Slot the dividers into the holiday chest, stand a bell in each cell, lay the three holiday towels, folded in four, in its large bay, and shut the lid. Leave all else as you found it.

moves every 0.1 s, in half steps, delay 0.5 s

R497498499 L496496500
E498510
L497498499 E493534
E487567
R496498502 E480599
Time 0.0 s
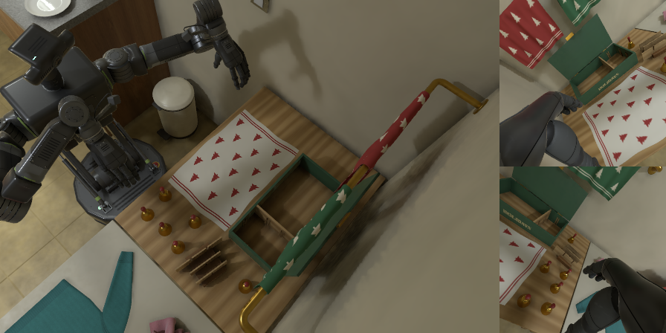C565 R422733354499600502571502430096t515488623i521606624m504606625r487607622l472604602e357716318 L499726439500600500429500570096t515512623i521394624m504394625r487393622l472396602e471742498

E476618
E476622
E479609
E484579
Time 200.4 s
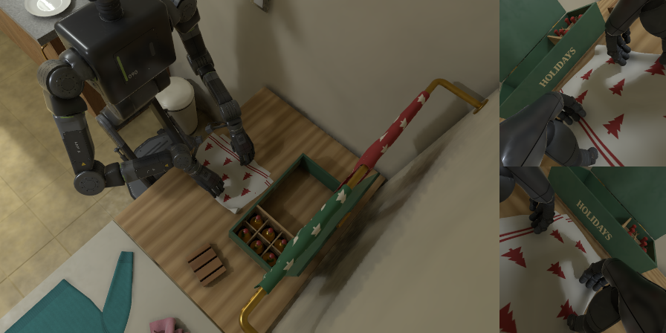C565 R484814372499600501592502460055t515512625i521582626m504581626r488582622l472585610e388762356 L513814406499600500447499585054t515488624i521418625m504418625r487418622l472416610e468775498

R500508500 L498508501
R500508500 L499506498
R500506500 L499506498
R500508500 L500508500
Rm501501500
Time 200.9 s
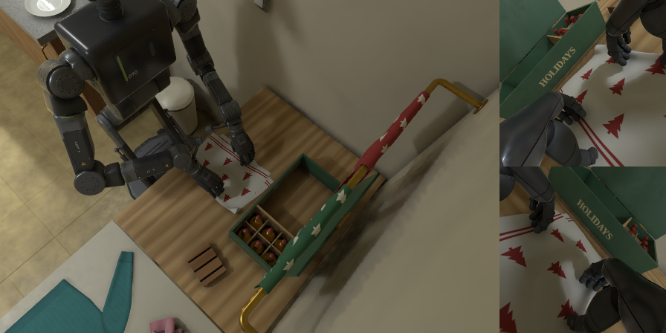C565 R484815372499600501592502460055t515512625i521582626m504581626r488582622l472585610e388762356 L513815406500600501447499585054t515488624i521418625m504418625r487418622l472416610e468775498

R498508501
L500508500t501500501m500499501
hold
Rt500501500i500499500r500495500l500496500 Lt501494500i500502500m500501500r500505500l500504500
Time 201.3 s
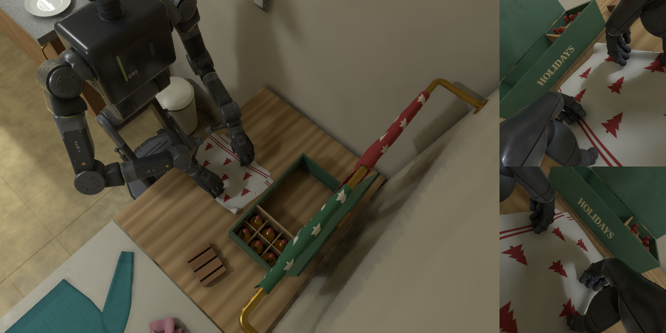C565 R484816372499600501592501460055t515512625i521582626m503581625r488582622l472585610e388762357 L513816405500600500447500585054t515488624i521419625m504419625r487418622l472416610e467775498

Rt501515498i500493499m500496499r500494500l500494500 Lt501481498i500509500m500504500r500506500l500506500
Rt502528495i499485498m500492499 Lt503469493i500515498m500507498
Rt503537490i499480497m500489498r500497500l500496500 Lt503467491i500517497m500509498r500504500l500504500
Rt503530490i499482496m500489498r500494500l500494500 Lt502477493i500516497m500510499r500506500l500507500
Rt501512497i500488498m500491499r500491500l500491500 Lt500496500i500509499r500508500l500508500
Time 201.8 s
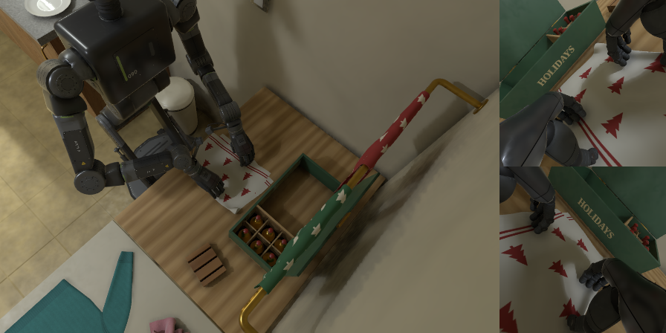C565 R484816372499600501592501460055t515512624i521582625m504581625r488582622l472584610e388762357 L513816405500600500447500585054t515488625i521419625m504419625r487419622l472417610e468775497

Rt499495504i500496500m500495501r500490500l500490500 Lt499507504i500503500m500504501r500508500l501508500
R496506497t499490505i500498501r500492500l500492500 L500506504t498510505i500501501m500502501r500508500l501507500
Rt499490504i500499501r500493500l500494500 L500508504t499509504i500500501m500501501l500505500
R496508497t499492503i500500501m500499501l500496500 Lt499507503i500499501l500504500
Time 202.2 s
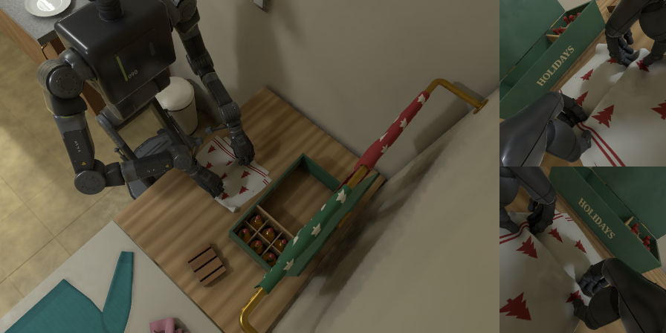C565 R484817372499600501592501460007t517545617i521565623m504570623r488575622l472577610e388763357 L513816405500600500447500585008t517455617i521434623m504429623r487426622l472424610e467775497

Rt499493503i500501501 Lt500505502m500501501r500502500l500503500
R496510497t499494502i500502501r500498499l501498500 L500510504t500505501r500502500
Rt499494502m500501501r500500499l501500500 Lt500505501i500498501m500500501r500501500l500500499
R496510497t499491502i500506501m500503501r500505500l500505500 Lt499508501i500495501m500497501r500496500l500495500
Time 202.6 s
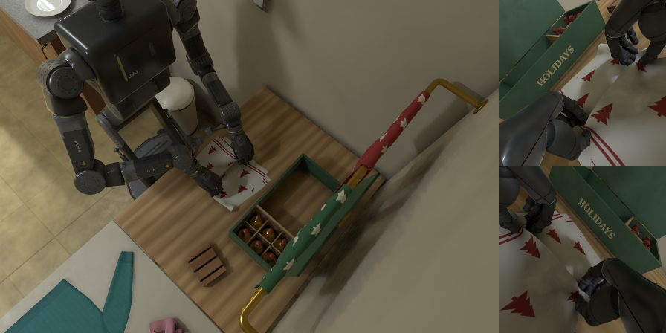C565 R484817372500600501592501460010t517539621i521562624m504565624r487565622l472566610e388762357 L513816405500600499447501585012t516462622i521437624m504433624r487436622l473433610e467775497

Rt499487502i500509501m500506501r500510500l500509500 L500510504t499511501i500492501m500495501r500491500l500491500
R496508497t499487502i500510501m500507501r500510500l500509500 Lt500512501i500491501m500494501r500490500l500490500
Rt499487501i500509501m500507501r500507500l500507499 Lt500511501i500491501m500494501
Rt500489501i500507501m500506501 L501508502t500510501i500492501m500495501
Rt500490501i501506501 Lt500509501i500493501m500495501
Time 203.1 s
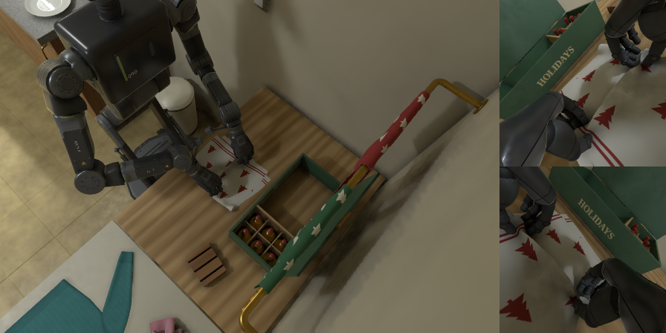C565 R484817372500600501592500460014t516535622i521563624m504565624r487562621l473563610e388762357 L513816405500600499447501585017t516467623i521436624m504433624r487438622l473436609e467775498

Rt499491501m499504501l500501500
R499508498t499499500i501500500m500501500r500495500l500496500 Lt499500501i500498501m500499501r500504500l500505500
Rt500514498i500493499m500496500r500494500l500495500 Lt500486498i500506499m500504500r500505500
Rt502527493i499486497m500492498 Lt502472493i500513497m500507498
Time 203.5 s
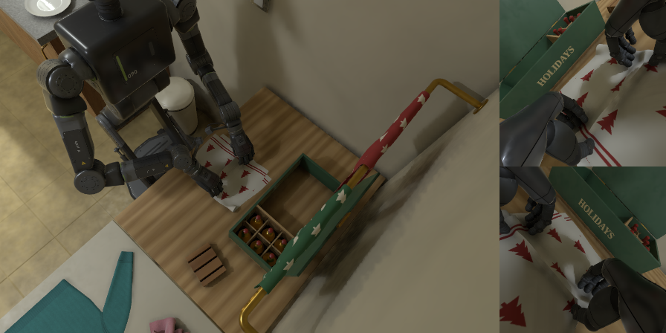C565 R484817372500600501592501460032t515525624i521571625m504571625r487573622l472574609e388762357 L513816405500600500447500585031t515476623i521430625m504429625r487428622l472425609e467775498

Rt503535488i499481495m500490498 Lt503465487i500518495m500510497l500502500
Rt503527489i499484495m500491497r500497500l500497500 L499506503t503474489i500516496m500509498r500503500l500503500
Rt501514494i500488497m500493499r500496500l500495500 L500504504t501487494m500507499r500505500l500505500
R496506497t500507498i500491498m500496500r500495500l500495500 L500506504t500494498i499509498
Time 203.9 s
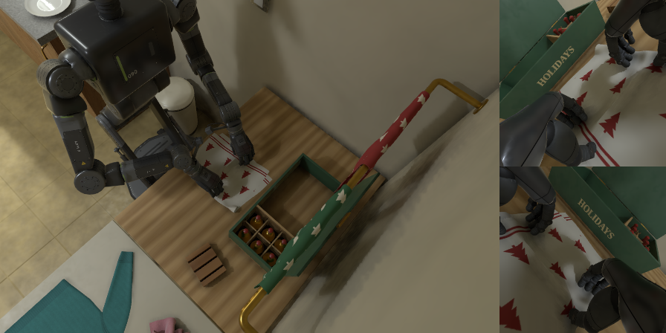C565 R484817372499600501592501460038t516521624i521573625m504574625r487571622l472573609e388762357 L513816405500600500447500585037t516479624i521427625m504427625r487429622l472427609e467775497

R496508497t500502500i500493499m500499501r500496500l500495500 Lt499498500i499508498m500503500r500504500l500505500
Rt499499502i500495500r500496500l500496500 L500508504t499503503i499505500m500501501r500504500
Rt499496503i500497500m500500501r500496500l500497500 L502510504t498506503i500503500m500500501l500503500
Rt499496502l501498500 Lt499504503i500504500m500500501r500503500l500502500
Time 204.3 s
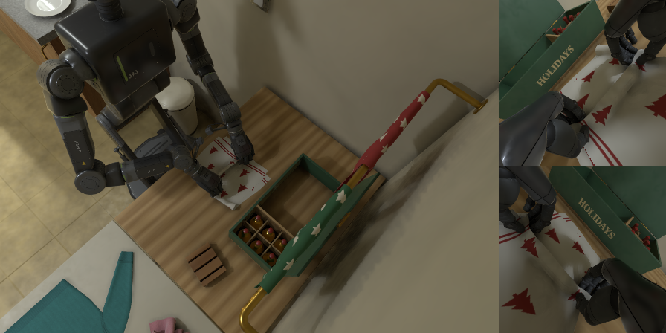C565 R484817372499600501592501460001t517546618i520561623m504563622r487566622l472569609e388763357 L513816405500600500447500585000t518452617i521438623m504436623r487433622l472431609e467775498

Rt499496502i500498500r500497500l501498500 Lt499504502i500503500r500502500l500503500
Rt499504499i500494499m500498500l500498500 Lt500494498i500506499m500502500
R497508499t501513495i500490497m500495499 Lt502482492i499512496m500506498r500502500
Rt502523489i499484494m500492498r500499500l500499500 L500510504t503477489i499515495m500507498l501501500
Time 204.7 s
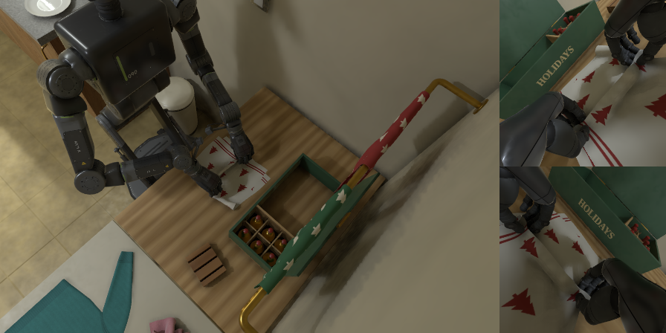C565 R484817372500600501592500460003t517544620i521561624m504562624r487561622l472563609e388763357 L513816405500600499447501585001t517455619i521439624m504439624r487439622l472437609e467775498

Rt502523488i499484493m500492497r500498500l500498500 Lt503479489i499515494m500507498r500502500
Rt502523488i499483493 L501508506t503479489l500502500
Rr500498500 Lt503478489i499517494m500507498r500502500l500502500
R496508497m501492497l500499500 Ll500502500
Rt502523488i499482493 Lt503477488r500502500
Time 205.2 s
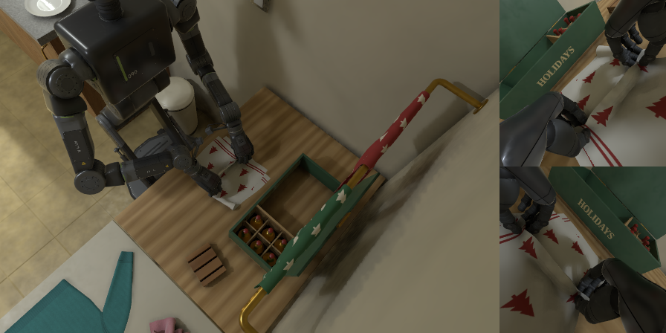C565 R484817372500600501592501460002t517543621i521559625m504560624r487558622l472560609e388763357 L513816405500600499447501585000t516456621i521441624m504441623r487442622l472440609e467775497

Rr500499499 L503510505i500519493m501507497r500502500l500502500
Rm500492497l500499500 L503510505t503476487
Rr500498500
R496510497t502524488 Lm500507497l500501500
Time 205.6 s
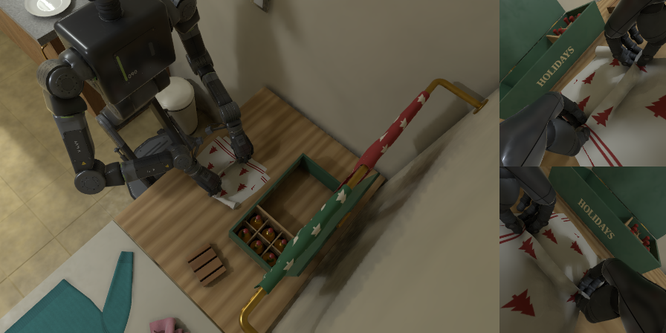C565 R484817372500600501592501460000t517544621i521559624m504559624r487556622l472558609e388763357 L513816405500600499447501585000t516455621i520441625m504443624r487444622l472442609e467775498

Ri499481493 Lr500501500
Lm500508497
Rt502524487m500491497l500499500 Lt503475487
Ri499480492
Rr500499499
R496510497t503525486m501491496l501499500 Li499520492l500501500
R496502497 L500502504
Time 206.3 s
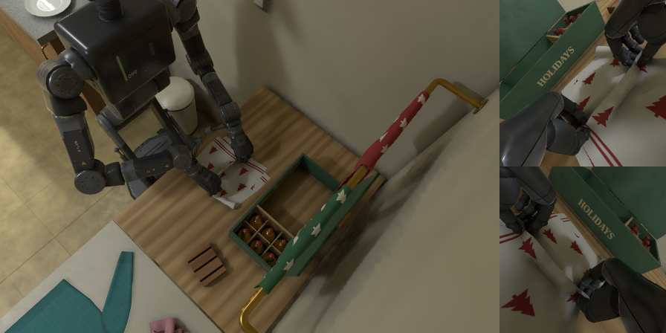C565 R484817372500600501592500460000t517544622i521559625m504559625r487554622l472556609e388763357 L513816405500600499447501585000t516455621i521441625m504444625r487447622l472445609e467775498

R497494499r500499500 L500494504
R498482496 L502482504r500501500
R498472496t502525487 L503470501
R499466498 L502464499
R499466498499500503500m500491496 L502464499502500499500
R502464499 L502466499
R502464499m500490496 L500466500
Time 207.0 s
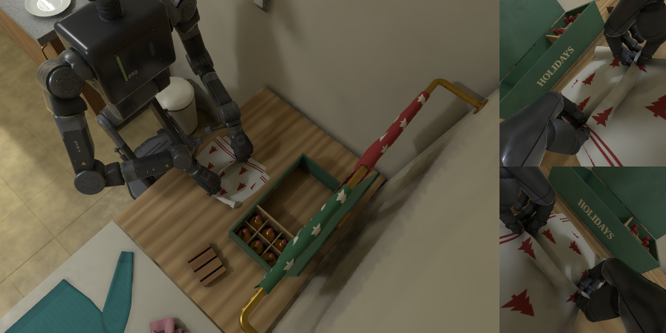C565 R484816373499600501592501460000t517545621i522559625m504559625r487554621l473555609e388762356 L512815405499600500447499585000t516455622i519440625m504444625r487447622l472446609e467775498

R500464500i498479492l500499500 L500466500
R498464501r500499500 L500466500
R500466500t502526486 L500468500
R500470500i498479491m501490495r500498500 L498472501
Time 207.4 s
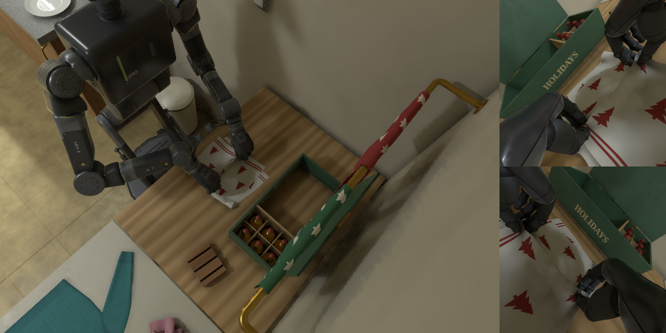C565 R484809372498600501592502460000t517545622i522559625m504559625r487553622l473555609e389761355 L513808405500600501447499585000t516455622i519440625m504444624r487448622l472446609e469775497

R502478499 L500478500
R500484500501500502500 L500486500
R500490500 L500492500
R500496500
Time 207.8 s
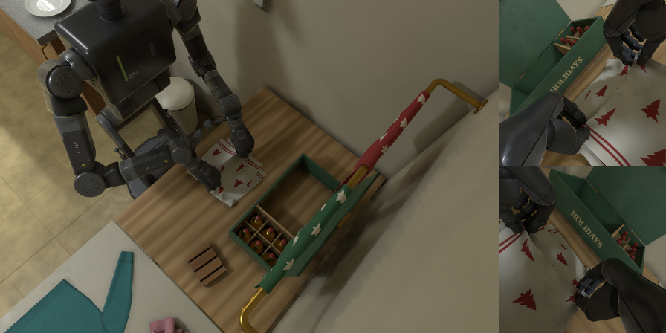C565 R484801372498600501592502460000t517544622i521559626m504558625r487553622l473554609e390760353 L513801405500600501447499585000t516455622i519441625m504444624r487448622l472446609e471774495

hold
hold
hold
R498484501498500496500e501494493 L500484500499500498500
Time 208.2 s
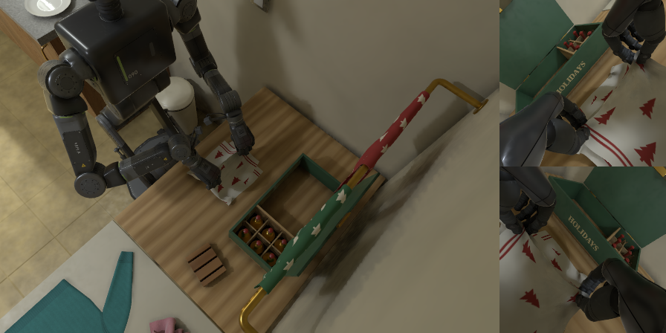C565 R484797372497600501592503460000t515545622i516559626m505557625r487552622l473554609e391759353 L512797405500600501447499585000t516455622i519441625m504444624r487448622l472446609e471774494

R498468501497500495500 L500468500497500495500
R498452501494500494500 L502450499494500494500
R498444501493500492500 L502440499493500492500
R496438502492500490500 L504436498492500490500
R498440501492500490500 L504438498493500492500
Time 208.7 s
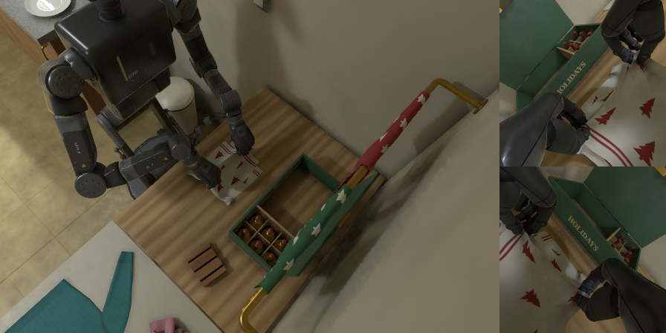C565 R484796373498600501592502460000t515544622i516559626m505557625r487552622l473554609e391759352 L512796405500600501447499585000t516455622i519441625m504444624r487448622l472446609e471774494

R500440500492500490500 L504438498493500492500
R504438498493500492500 L504438495493500492500
R507440496493500492500e520484487 L508440493492500490500m500508496
R510442492492500490500e522482486 L511438492492500490500
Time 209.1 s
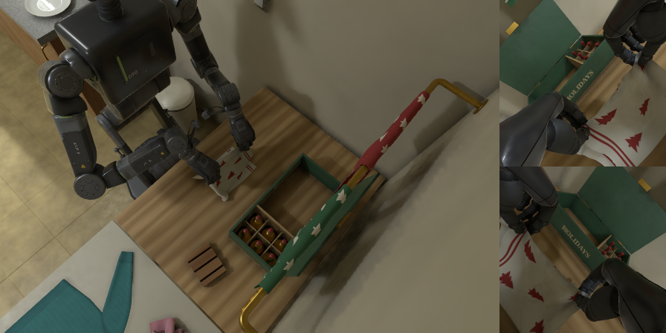C565 R484785373504600497591495460000t515545622i516559626m505557625r487552622l473554609e392757351 L513785404506600496447507585000t516455622i519440625m504444624r487448622l472446609e473774493

R513442491492500490500 L515440490491500491500
R517442489492500490500 L518442488493500492500t504475486
R521444484493500492500 L524444485493500492500e539486472
R526448481493500492500 L526448481493500492500e557478483
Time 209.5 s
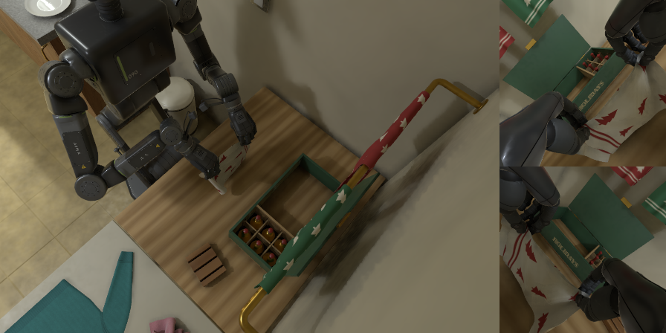C565 R485773372510599491591487460000t515545622i516559626m505557625r487552622l473554609e395755349 L514772403512599491448514584000t516455622i519440625m504444624r487448622l472446609e477773490

R531454478494500494500 L531452478494500494500e557476483
R534458479495500496500 L536456478494500494500
R536464478495500496500 L535464476
R534468479 L533470477498500496500
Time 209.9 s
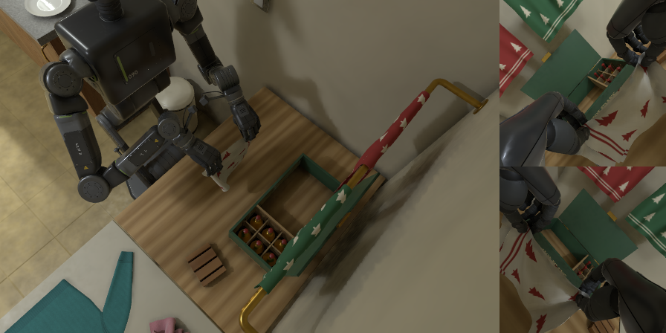C565 R489761369517598486590479461000t515545622i516559626m505557625r487552622l473554609e400752346 L518759400518597485449522583000t516455621i519440625m503444624r487448622l472446609e483772484

R526476481 L526478481
R517484489499500498500 L517486489
R507490496 L507492496
hold
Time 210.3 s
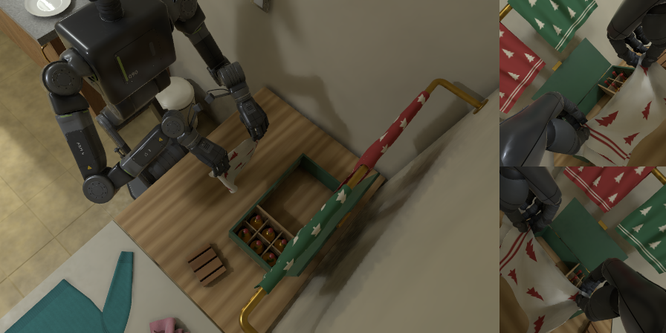C565 R496752364520596482589474462000t515545622i516559626m505557625r487552622l473554609e406748344 L525751395521596482450527582000t516455621i519440625m503445624r487448622l472446609e493767479

hold
R498498501
hold
hold
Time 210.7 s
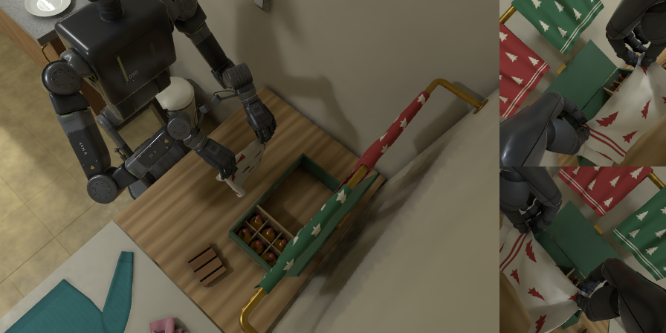C565 R500749361521596482589473462000t515545622i516559626m505557625r487552622l473554609e410745344 L530748392522596482450527582000t516455621i519440625m503445624r487448622l472446609e496765475

hold
L496498502
hold
hold
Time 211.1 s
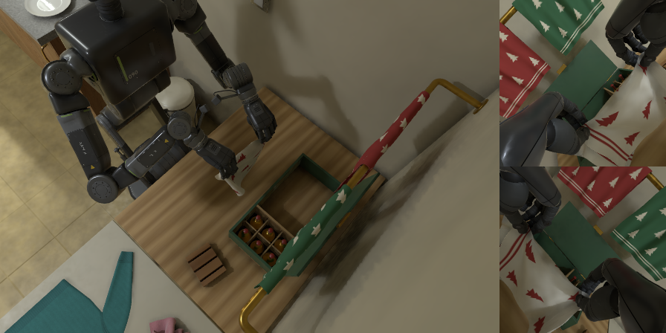C565 R501749361521596482589473462000t515545622i516559626m505557625r487552622l473554609e410745344 L530748392522596481450528582000t516455621i519440625m503445624r487448622l472446609e496765475

hold
hold
hold
B501501500
